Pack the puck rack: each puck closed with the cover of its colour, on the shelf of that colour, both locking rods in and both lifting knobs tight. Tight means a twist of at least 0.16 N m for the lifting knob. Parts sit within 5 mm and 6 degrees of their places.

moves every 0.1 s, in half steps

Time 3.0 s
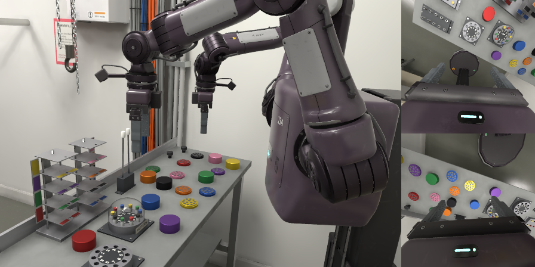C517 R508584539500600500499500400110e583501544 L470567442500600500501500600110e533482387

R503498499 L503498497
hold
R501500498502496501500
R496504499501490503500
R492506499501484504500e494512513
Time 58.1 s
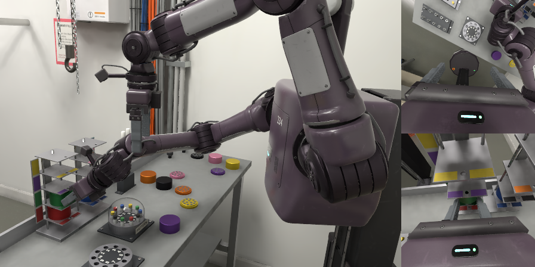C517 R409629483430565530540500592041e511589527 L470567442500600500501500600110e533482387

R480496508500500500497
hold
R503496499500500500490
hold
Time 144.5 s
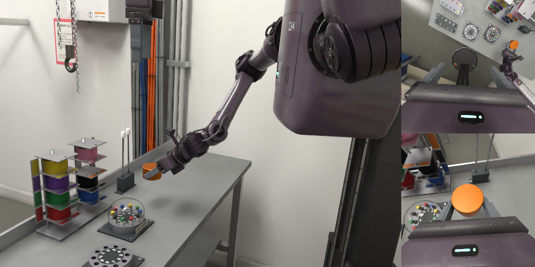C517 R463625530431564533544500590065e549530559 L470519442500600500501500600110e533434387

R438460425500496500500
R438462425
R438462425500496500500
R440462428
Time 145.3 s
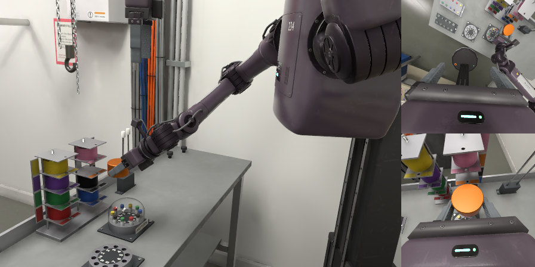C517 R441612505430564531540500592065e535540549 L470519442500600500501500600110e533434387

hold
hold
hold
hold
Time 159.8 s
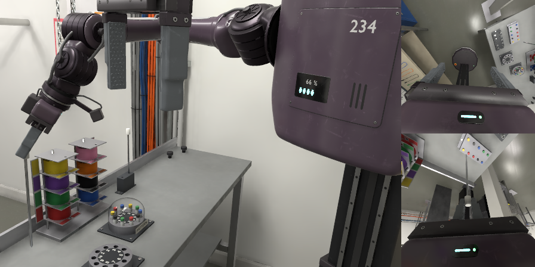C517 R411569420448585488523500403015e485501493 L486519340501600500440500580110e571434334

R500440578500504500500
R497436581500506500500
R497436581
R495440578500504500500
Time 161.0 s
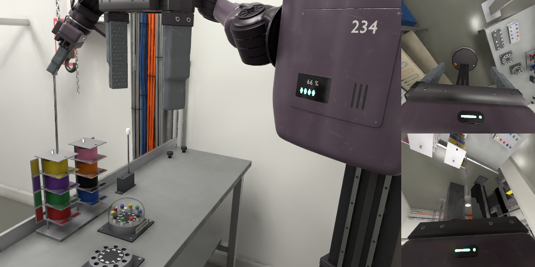C517 R406533477447585493512500401015e512482504 L487519340500600500440500580110e571434334

R497508560502504501500
R500508532
R503500509
hold
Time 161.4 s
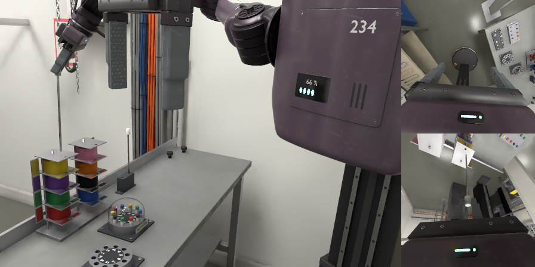C517 R405534484447585494511500401015e514482505 L487519340500600500440500580110e571434334

hold
hold
hold
hold
R516504501
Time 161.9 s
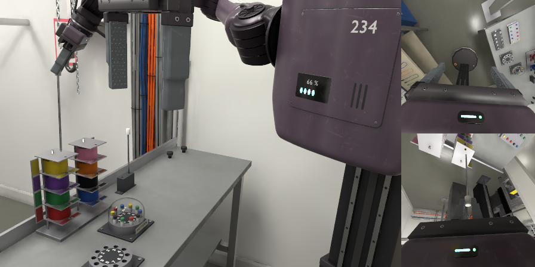C517 R405534483447585494511500401015e514482505 L487519340500600500440500580110e571434334

R527510502
R523512501
R513514500
R504514499
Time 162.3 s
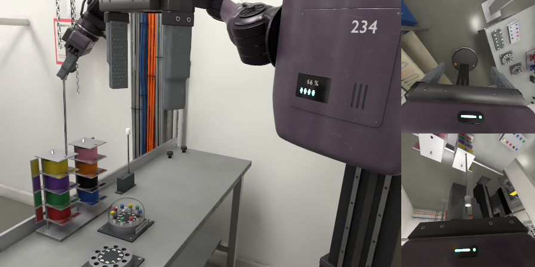C517 R409537484447585494511500401015e518482505 L487519340500600500440500580110e571434334

R503514499
hold
R504500499
hold
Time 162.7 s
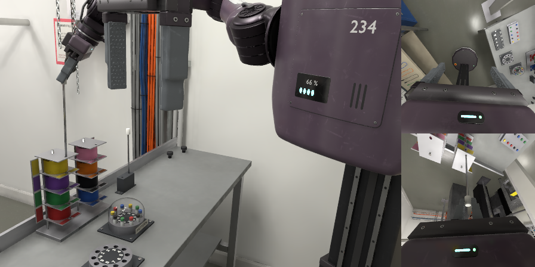C517 R408540484447585494511500401015e518482506 L486519340501600500440500580110e571434334

hold
hold
hold
R499522497501500498500
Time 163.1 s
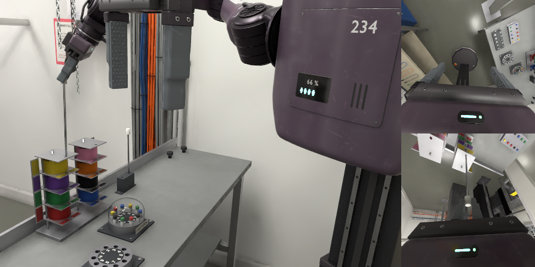C517 R409540484447585494511500401015e518482506 L487519340500600500440500580110e571434334

R497548497501500496500
R497562497501500496500
R501564498
R503566499
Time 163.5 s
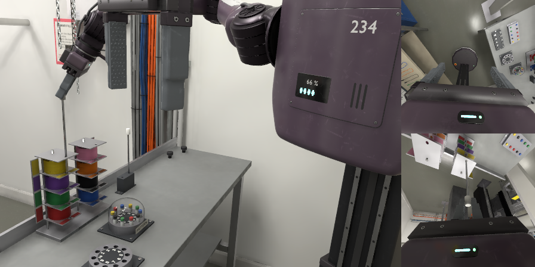C517 R407553483449586495511501401015e515484505 L486519340500600500440500580110e571434334

R504568499
R506568500
R504568499
R504570499
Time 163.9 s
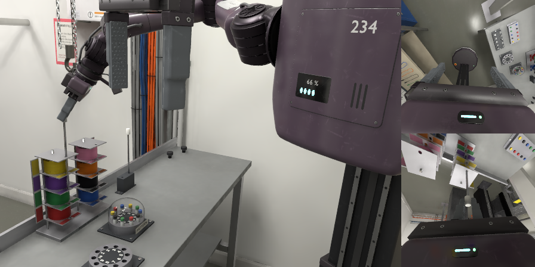C517 R407566483449586495511500401015e513486505 L487519340500600500440500580110e571434334

R504572499
R504570499
R504566499
R504554501
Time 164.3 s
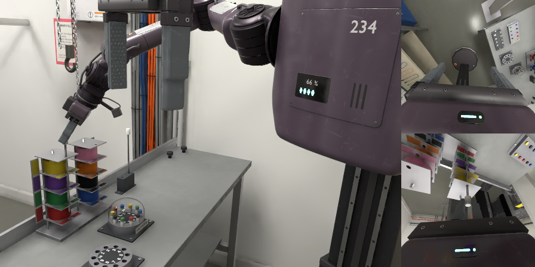C517 R407585483449586495511500401015e508489504 L487519340500600500440500580110e571434334

R504542499
R504532499
R504524499
R504512499
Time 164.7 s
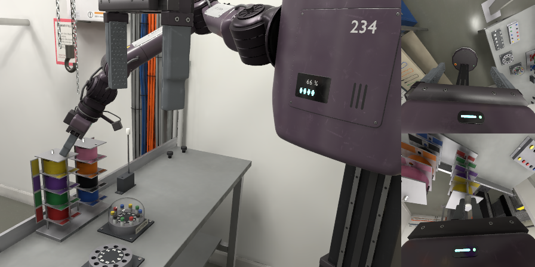C517 R407593483449586495511500401015e504491503 L487519340500600500440500580110e571434334

hold
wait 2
R504504499501500498519
hold
hold
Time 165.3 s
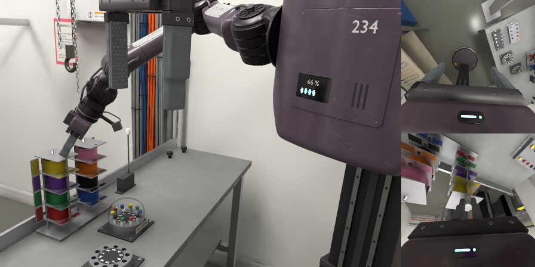C517 R407593483449586495511501401015e504491503 L487519340500600500440500580110e571434334

hold
hold
hold
hold
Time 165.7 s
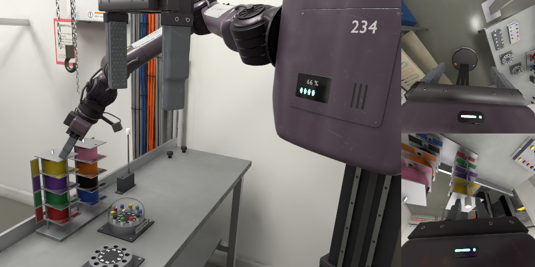C517 R407593483449586495511501401034e504491503 L487519340500600500440500580110e571434334

hold
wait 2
R515470501
R527442507500500500503
R537432529499506502500
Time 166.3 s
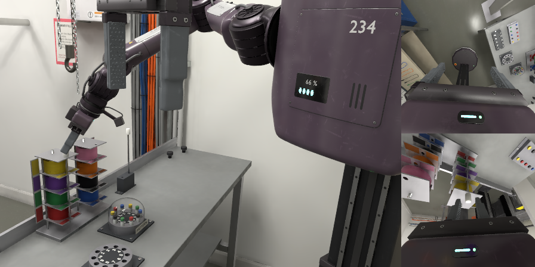C517 R410588484449586495511501401034e508488504 L486519340501600500440500580110e571434334

R544442552499514502500e558476511
R542470577500522500500e547488509
R536496594498526499500
R532506601498528499500
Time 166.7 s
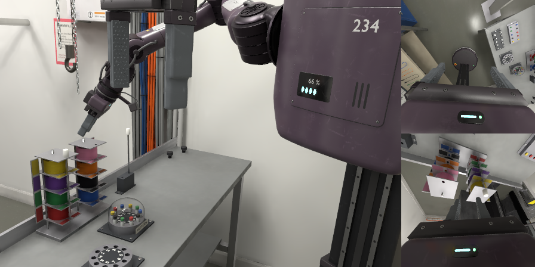C517 R418580500449586502496500400037e520484506 L487519340500600500440500580110e571433334

R531506603499528502500
R536504602501528503500
R539504599502528501500
R541504600500528500500
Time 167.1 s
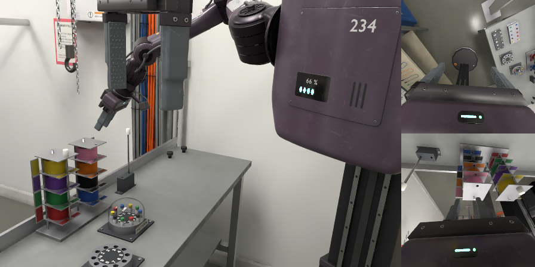C517 R425582523450585514474500403037e525483507 L486519340501600500440500580110e571434333

R538504601499528502500
R536504602501528503500
R536504602502528501500
R536504600500528500500
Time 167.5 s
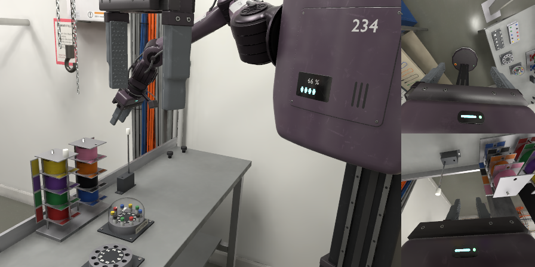C517 R433584546453585524454500411037e527484507 L487519340500600500440500580110e571434334

R536504596500528500500
R533504585502524501500
R527502564502518501500
R516500535500510500500
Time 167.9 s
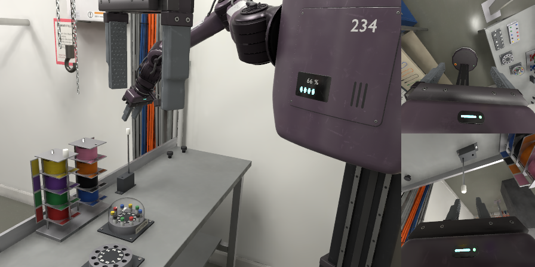C517 R439585564458585532439500421037e525488508 L487519340500600500440500580110e571434333

R507498511500504500500
hold
hold
hold
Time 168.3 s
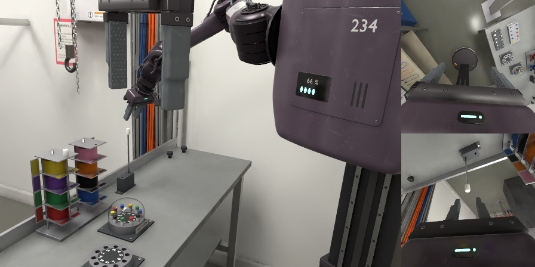C517 R439585566459585533438500422037e525488508 L487519340500600500440500580110e571434333

hold
hold
R497518503
R491540508502500501500
R489546509
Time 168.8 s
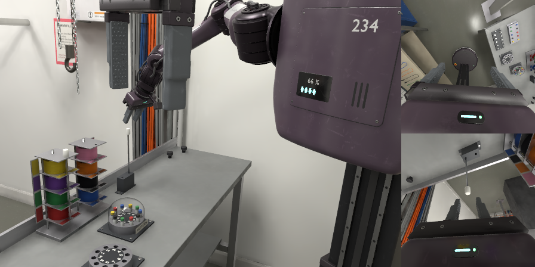C517 R439588566459585533438500422037e522491508 L487519340500600500440500580110e571434333

R491542510
R493540508
R496534507
R499518504
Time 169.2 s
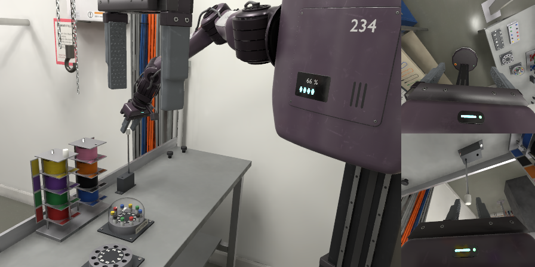C517 R435599569459585533438500422037e516497508 L487519340500600500440500580110e571434333

hold
hold
R505496497500500500463
hold
